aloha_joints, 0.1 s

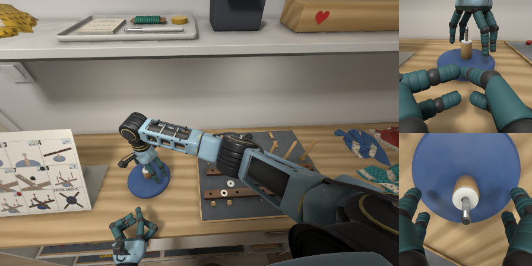R joints 60 2 -65 60 52 -93 25, 527 -1 63, -1 0 -100, 91 42 0, 111, tips 19 -63 132, 19 64 131, -19 60 132, -19 -60 132. L joints -44 3 -18 116 -19 14 98, 375 71 72, 94 -34 -5, -34 -94 1, 0, tips 1 0 132, 19 -13 106, -19 -13 105, -19 13 105. Torso joints 722. Base. Head -24 46. Camera 126 -32 624, 64 -28 -72, -41 -91 0
[-0.768, 0.045, -0.316, 2.030, -0.333, 0.245, 1.709, 0.00, 0.001, 0.000, 0.132, 0.019, -0.013, 0.106, -0.019, -0.013, 0.105, -0.019, 0.013, 0.105, 1.046, 0.036, -1.127, 1.049, 0.916, -1.631, 0.440, 0.99, 0.019, -0.063, 0.132, 0.019, 0.064, 0.131, -0.019, 0.060, 0.132, -0.019, -0.060, 0.132, 0.722, 0.000, 0.000, 0.000, -0.420, 0.799]

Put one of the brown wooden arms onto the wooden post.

[-0.768, 0.045, -0.316, 2.029, -0.333, 0.245, 1.709, 0.00, 0.002, 0.000, 0.133, 0.019, -0.013, 0.106, -0.019, -0.013, 0.106, -0.019, 0.013, 0.106, 1.047, 0.036, -1.127, 1.048, 0.916, -1.630, 0.439, 1.00, 0.019, -0.063, 0.131, 0.019, 0.062, 0.131, -0.019, 0.061, 0.131, -0.019, -0.062, 0.131, 0.722, 0.000, 0.000, 0.000, -0.419, 0.799]
